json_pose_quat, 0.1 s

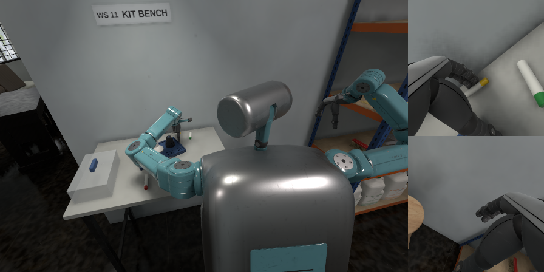R 415 -386 223, 0 0 -100, 100 0 0, 96, tips 15 -12 123, 21 106 124, 4 106 125. L 706 317 17, 0 0 -100, -97 -25 0, 88, tips 15 5 124, 24 -98 125, 6 -98 125. Base. Camera -272 187 616, 85 -3 -53, -6 -100 -4
{"right": {"position": [0.415, -0.386, 0.223], "rotation": [0.000, -0.707, -0.707, 0.000], "gripper": 0.096, "thumb": [0.015, -0.012, 0.123], "index": [0.021, 0.106, 0.124], "middle": [0.004, 0.106, 0.125]}, "left": {"position": [0.706, 0.317, 0.017], "rotation": [0.002, 0.790, -0.613, 0.000], "gripper": 0.088, "thumb": [0.015, 0.005, 0.124], "index": [0.024, -0.098, 0.125], "middle": [0.006, -0.098, 0.125]}, "base": [0.000, 0.000, 0.000]}

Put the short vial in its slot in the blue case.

{"left": {"position": [0.707, 0.317, 0.014]}}
